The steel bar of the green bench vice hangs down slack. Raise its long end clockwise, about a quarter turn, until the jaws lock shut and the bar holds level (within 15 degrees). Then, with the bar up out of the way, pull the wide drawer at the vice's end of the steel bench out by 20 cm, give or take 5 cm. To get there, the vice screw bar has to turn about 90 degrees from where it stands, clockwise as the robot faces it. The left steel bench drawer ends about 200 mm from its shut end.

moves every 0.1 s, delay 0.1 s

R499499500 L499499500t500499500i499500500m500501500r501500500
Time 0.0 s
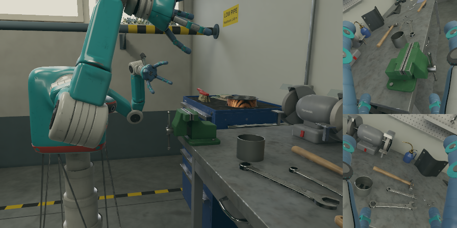C510 R515472418592523530520539410126t500427623i572500623m500572623r428500623e454524371 L486512547558519421430462440126t500573623i573500623m500427623r427500623e446567617

L501501499501500499500t500491500i491500500m500509500r509500500
L504506497503501497500t500488500i488500500m500512500r512500500
L508513494505502494500t500489500i489500500m500511500r511500500
L511519492507502491500t500492500i489500500m500511500r511500500
L512524490509502489500t500494500i489500500m500511500r511500500
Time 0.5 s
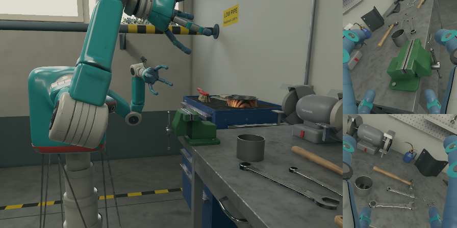C510 R515472418592523530520539410126t500427623i572500623m500572623r428500623e454524371 L489516546558520421427470439107t500560623i560500623m500440623r440500623e444569616

L512528488510502487500t500495500i489500500m500511500r511500500
L511531487510503487500t500495500i489500500m500511500r511500500
L510533487510503487500t500494500i489500500m500511500r511500500e481517495
L508533487511503487500t500492500i496500500m500504500r504500500e481516495
L506534485511503487500t500491500i495500500m500505500r505500500e481513497
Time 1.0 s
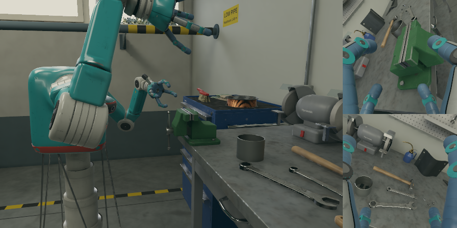C510 R515472418592523530520539410126t500427623i572500623m500572623r428500623e454524371 L495534539559521422420500440081t500551624i544500624m500456624r456500624e435578615

L503535485510502487500t500491500i496500500m500504500r504500500e481512498
L501535485510502487500t500500499i494500499m500506499r506500499e480512499
L499535485511503486500t500490498i480500495m500520495r520500495e481510499
L497536485511503486500t500496499i495500499m500505499r505500499
L494537485511503487500t500487498i489500497m500511497r511500497
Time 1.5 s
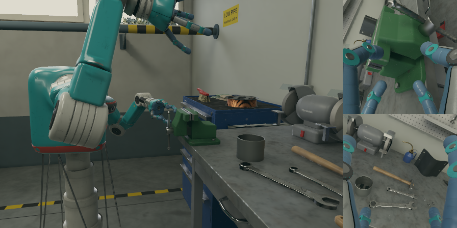C510 R515472418592523530520539410126t500427623i572500623m500572623r428500623e454524371 L497554531561521423422533447057t500539622i531500621m500469621r469500621e425584613

L491536484510503487500t500502501i510500502m500490502r490500502
L489535484510503488500
L487532486510502488500
L487529488509502489500
L488523489507502491500
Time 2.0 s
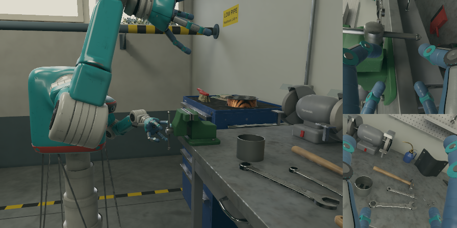C510 R515472418592523530520539410126t500427623i572500623m500572623r428500623e454524371 L492572523562521424429557458064t500539623i538500623m500462623r462500623e414589613

L490517492506501494500e487505494
L492511494504501496500e488505493
L495506496502501497500e492504495
hold
hold
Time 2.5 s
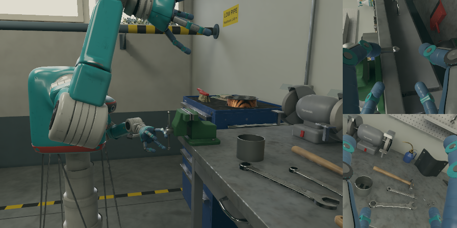C510 R515472418592523530520539410126t500427623i572500623m500572623r428500623e454524371 L487582519562521425436569466066t500540623i539500623m500461623r461500623e408591610

hold
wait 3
L500497501
hold
hold
L500498499t500499500i499500500m500501500r501500500
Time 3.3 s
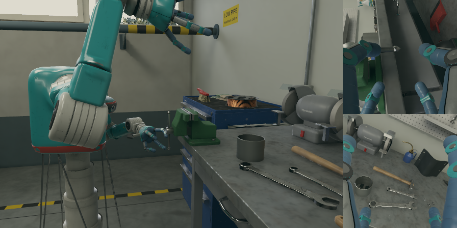C510 R515472418592523530520539410126t500427623i572500623m500572623r428500623e454524371 L487581519562521425436569466066t500540623i539500623m500461623r461500623e408591610

L503498494t500491500i491500500m500509500r509500500
L508499489t500488500i488500500m500512500r512500500
L513500483t500494500i494500500m500506500r506500500
L516500479t500495498i493500498m500507498r507500498
L516501478t500497500i497500500m500503500r503500500
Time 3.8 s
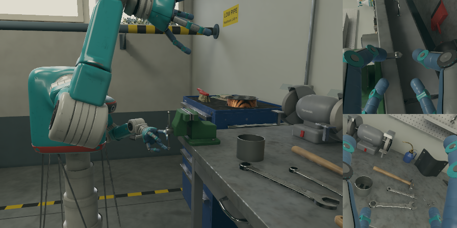C510 R515472418592523530520539410126t500427623i572500623m500572623r428500623e454524371 L492582514562521425436569466047t500530623i530500623m500470623r470500623e411592606

L514501481t500497499i496500499m500504499r504500499
L511501486t500494499i492500498m500508498r508500498
L507500491t500496501i497500501m500503501r503500501
L504500495i498500501m500502501r502500501
Lt500497501i498500502m500502502r502500502
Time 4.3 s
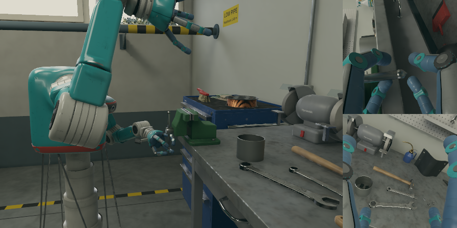C510 R515472418592523530520539410126t500427623i572500623m500572623r428500623e454524371 L498583506562521425436569466034t500524623i524500622m500476622r476500622e418593597

Lt500495500i496500501m500504501r504500501
L500499500t500494500i495500500m500505500r505500500
Lt500495500i494500500m500506500r506500500
Lt500495500i494500500m500506500r506500500
Lt500495500i494500500m500506500r506500500
